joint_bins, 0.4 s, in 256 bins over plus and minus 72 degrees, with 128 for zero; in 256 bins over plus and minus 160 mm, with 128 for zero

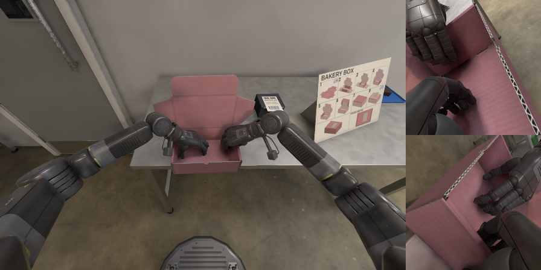R joints 40 34 -43 93 71 -67 -66, 498 -129 836, 35 -1 -94, -6 100 -3, 20, tips 14 31 123, 21 67 125, 4 65 125, -13 63 122, -28 65 109. L joints 54 30 -66 87 76 -58 -33, 468 39 816, 1 -1 -100, -21 98 -1, 74, tips 17 0 124, 21 -90 125, 4 -90 125, -13 -91 122, -27 -91 109. Torso joints 310. Base. Head 0 48. Camera 82 -1 1398, 65 0 -76, 0 -100 0

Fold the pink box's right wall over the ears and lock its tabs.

123 130 135 124 143 133 116 8 129 130 127 128 126 127 128 127 128 129 125 127 128 127 128 128 128 128 128 128 128 128 158 128 128 128 128 128 128 128 128 128 128 128 128 128 128 128 128 128 128 128 128 128
